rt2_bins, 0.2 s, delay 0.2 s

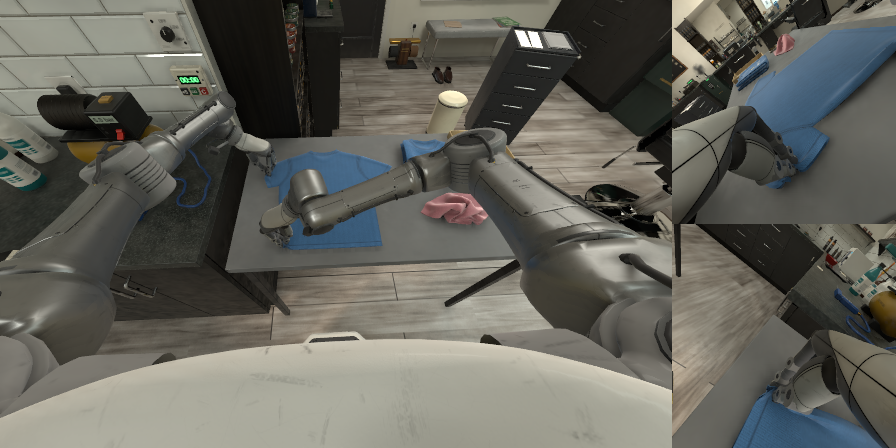R 454 143 17, 0 -3 -100, 0 100 -3, 0, tips 17 42 135, 26 53 135, 4 51 135, -11 51 132. L 751 217 17, 0 -7 -100, 1 100 -7, 0, tips 18 -45 135, 26 -55 136, 7 -49 134, -11 -52 132. Base. Camera 125 -3 613, 54 -3 -84, -5 -100 0

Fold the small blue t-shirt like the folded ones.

0 128 127 134 132 128 128 255 128 128 128 128 128 128 128 128 128 128 128 128 128 124 143 132 128 128 255 128 128 129 128 128 128 128 128 128 128 128 128 128 128 128
